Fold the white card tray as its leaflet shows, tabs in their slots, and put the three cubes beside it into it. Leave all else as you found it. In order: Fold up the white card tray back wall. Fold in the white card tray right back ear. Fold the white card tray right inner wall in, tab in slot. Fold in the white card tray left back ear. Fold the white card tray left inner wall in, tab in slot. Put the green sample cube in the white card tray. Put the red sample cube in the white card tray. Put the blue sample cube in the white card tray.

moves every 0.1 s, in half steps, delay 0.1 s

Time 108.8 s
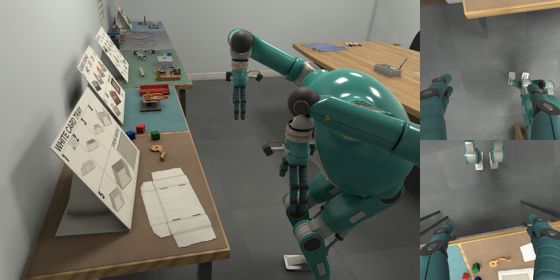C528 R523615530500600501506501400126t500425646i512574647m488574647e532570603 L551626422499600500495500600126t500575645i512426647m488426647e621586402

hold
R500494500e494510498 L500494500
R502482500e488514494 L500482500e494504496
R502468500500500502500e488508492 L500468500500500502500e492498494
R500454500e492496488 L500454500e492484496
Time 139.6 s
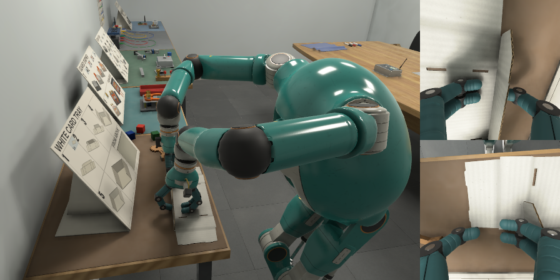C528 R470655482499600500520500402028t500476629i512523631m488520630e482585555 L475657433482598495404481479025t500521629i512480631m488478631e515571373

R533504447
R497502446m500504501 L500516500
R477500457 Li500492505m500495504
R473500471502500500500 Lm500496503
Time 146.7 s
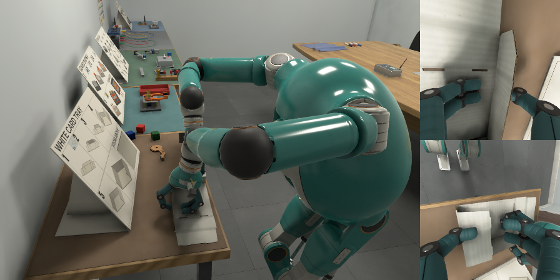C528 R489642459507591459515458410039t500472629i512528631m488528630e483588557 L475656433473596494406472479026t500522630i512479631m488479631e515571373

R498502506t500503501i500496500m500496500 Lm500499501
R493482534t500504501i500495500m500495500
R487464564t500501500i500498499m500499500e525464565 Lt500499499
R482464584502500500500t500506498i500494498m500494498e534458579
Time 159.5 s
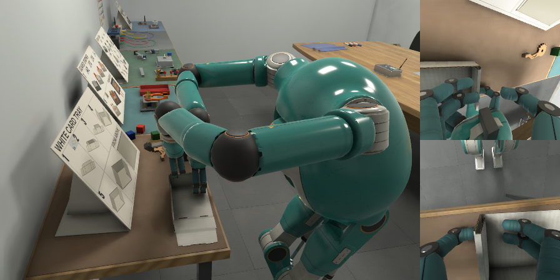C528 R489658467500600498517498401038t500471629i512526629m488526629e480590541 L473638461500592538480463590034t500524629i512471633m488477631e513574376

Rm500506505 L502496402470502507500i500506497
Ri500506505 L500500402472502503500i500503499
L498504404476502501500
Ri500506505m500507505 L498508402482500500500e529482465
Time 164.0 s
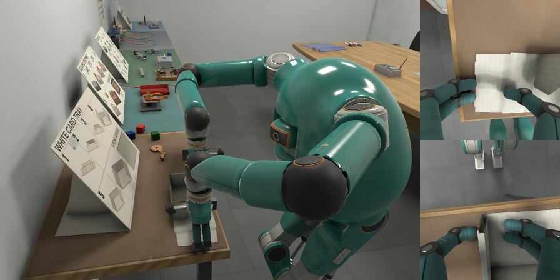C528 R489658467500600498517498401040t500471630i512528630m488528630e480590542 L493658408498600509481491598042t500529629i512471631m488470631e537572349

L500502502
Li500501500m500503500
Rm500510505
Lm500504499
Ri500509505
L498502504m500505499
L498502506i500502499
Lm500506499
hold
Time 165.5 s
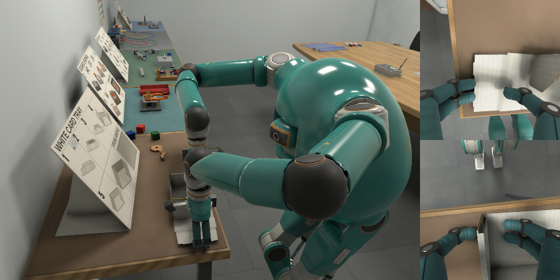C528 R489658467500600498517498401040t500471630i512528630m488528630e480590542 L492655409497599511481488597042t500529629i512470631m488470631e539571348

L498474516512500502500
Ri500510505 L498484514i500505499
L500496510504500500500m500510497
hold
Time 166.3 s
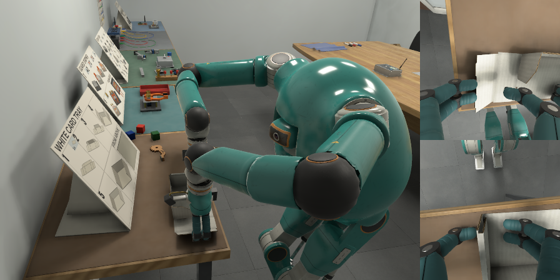C528 R489658467500600498517498401040t500471630i512528630m488528630e480590542 L492650410496599516481483597039t500529630i512473630m488473630e541570347

L498494516508500500500i500502501
L496486522512500500500m500507499
L500494506506500500500i500501501m500507500
L502508484498500500500i500499501m500505500
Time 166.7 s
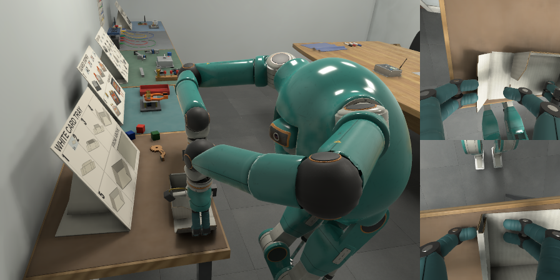C528 R489658467500600498517498401040t500471630i512528630m488528630e480590542 L492648412496598521482479596036t500529630i512475630m488476629e542569347

L505526474492500498500i500498501
L505538474488498498500i500497501m500500501
L502542484488498498500i500498500m500499501
L500536498490500498500m500497501
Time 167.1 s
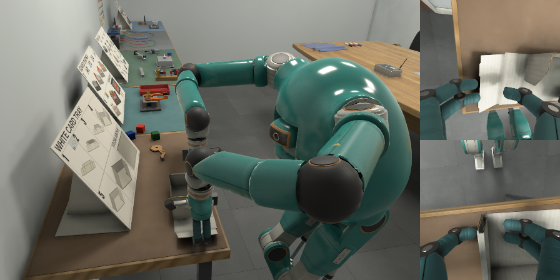C528 R489658467500600498517498401040t500471630i512528630m488528630e480590542 L493655407497599513481487597037t500529630i512473631m488477630e541572347

L498522512
L496508522m500498500
L495500526502500500500e482498514
L495492530506500500500
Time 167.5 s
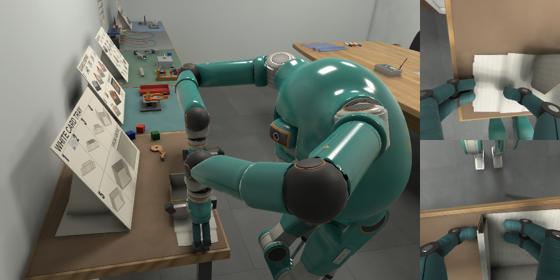C528 R489658467500600498517498401040t500471630i512528630m488528630e480590542 L492657410497599510481490598045t500529629i512467631m488467632e537573349

L493476534512500502500m500507498
L493456536518500502500i500510498m500511496
L487440548526500505500i500514497m500516495
L481436560528500505500i500516497m500518495
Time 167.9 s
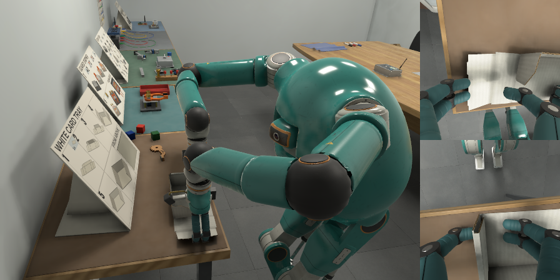C528 R489658467499600498517498401039t500471630i512527630m488528630e480590542 L491648415495598521481479596048t500529630i512465631m488464631e539570348

L474448569526500505500i500515497m500517496
L473458567522500504500i500503500m500503500
R500524500 L475474567520500504500i500497501m500496502e469502523
L477494565518500502500m500494502e470506521
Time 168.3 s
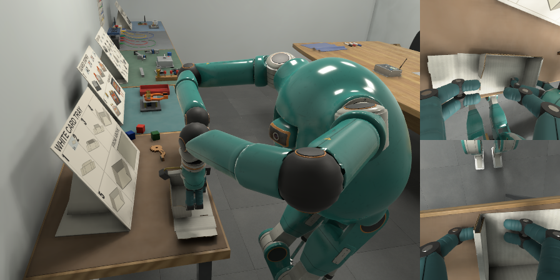C528 R489658467499600498517498401040t500471630i512528630m488529630e480590542 L486638432492593537483462591036t500529629i512476630m488476629e534570352

Rm500510506 L485514544512500500500i500496501
L492526516m500498501
R500522500 L496520502
hold
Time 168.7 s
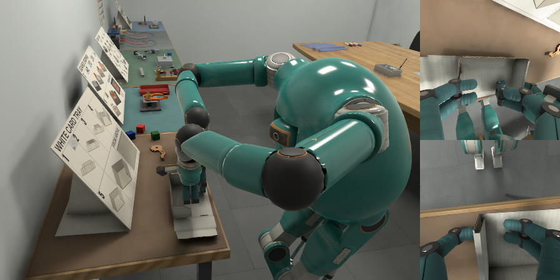C528 R489658467500600498517498401040t500471630i512528630m488528630e480590542 L484642438492591542483458589040t500529629i512472631m488472631e531573354

hold
hold
L513490468494500500500
L527484439486500498500
L528492427482500498500
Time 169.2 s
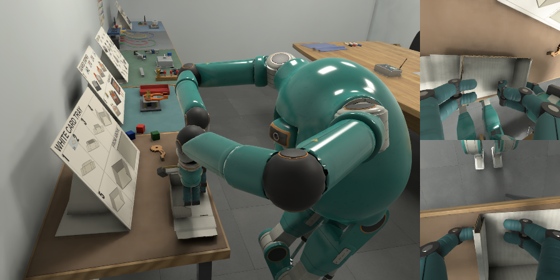C528 R489658467500600498517498401040t500471630i512528630m488528630e480590542 L486640433492592538483461590040t500529629i512472631m488472631e535570351

L522506424482500496500
Rm500510506 L516516424480500496500
Ri500510506 L514528426478500496500
L509544436480500496500e510500494
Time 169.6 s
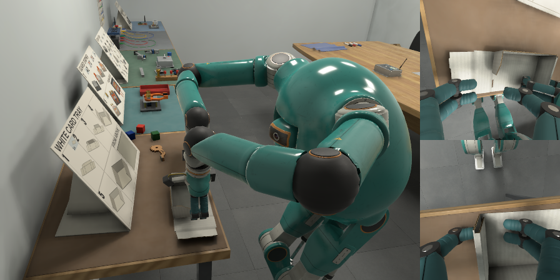C528 R489658467500600498517498401040t500471630i512528630m488528630e480590542 L491642416494597525482475595040t500529629i512472631m488472631e542568347

L507560450480500496500
L501566474484500496500
L498560500490500498500
L496536516
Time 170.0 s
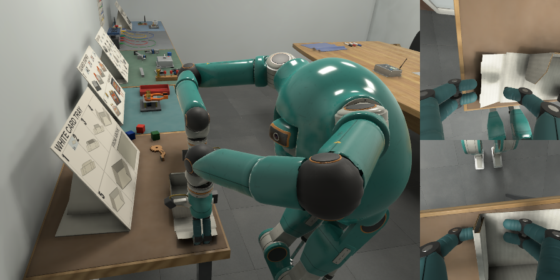C528 R489658467500600498517498401040t500471630i512528631m488528631e480590542 L493654408497599512481488597040t500529629i512472631m488472631e539572348

L493512524498500500500
L493500526500500500500
Ri500511505 L493492524504500500500
L494476522512500502500
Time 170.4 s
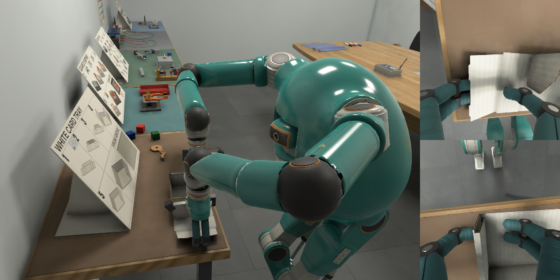C528 R489658467500600498517498401040t500471630i512528631m488528631e480590542 L492657413497599511481489598040t500529629i512472631m488472631e535573350

L494462518516500502500
Rm500510505 L496474510
L498492504
hold
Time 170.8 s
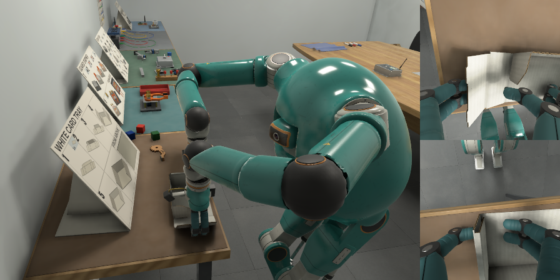C528 R489658467499600498517498401040t500471630i512528631m488528631e480590542 L491651416496598519481481596040t500529629i512472631m488472631e537572349

hold
Lm500500499
hold
L498502498
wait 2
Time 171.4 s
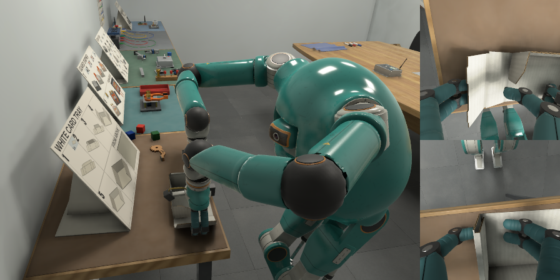C528 R489658467500600498517498401040t500471630i512528631m488528631e480590542 L491651416496598519482481596041t500529629i512472631m488472630e537572349

L498502500
hold
Lm500501500
L494486510506500502500
L485456528518500504500e508484496
L479442546524500505500e500480504
L475448559522500502500
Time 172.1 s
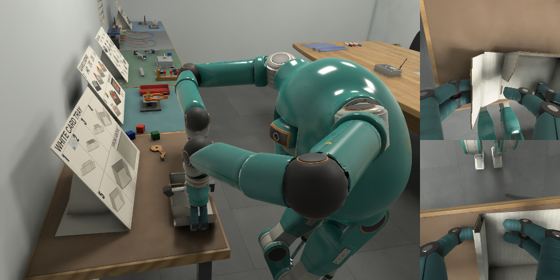C528 R489658467500600498517498401040t500471630i512528631m488528631e480590542 L489645421494596527482472594041t500529629i512472631m488472630e538569349

L473466567518500502500
L474486569518500502500
R500524500 L481504554514500502500
L489524528
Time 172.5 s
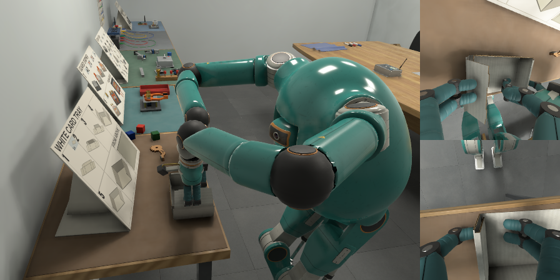C528 R489658467500600498517498401040t500471630i512528631m488528631e480590542 L484638436492591540483459590041t500529629i512472631m488472630e531572354

L496526510m500501500
R500522500 L498514502502500500500
hold
Ri500511505 L498504498m500500501
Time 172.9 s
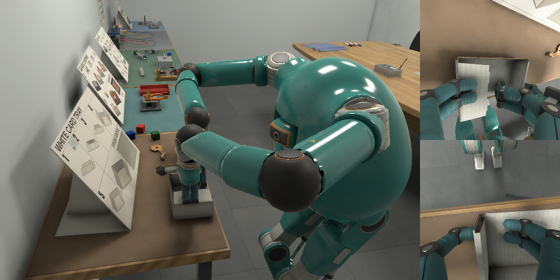C528 R489658467500600498517498401040t500471630i512528631m488528631e480590542 L483642439491591542483458589040t500529629i512473630m488473630e530573355

Ri500511504
Rm500509504 L500492480t500499500
L507470450t500494498i500504499m500504499
R500522500 L512462424500500500500t500488495i500510497m500509497
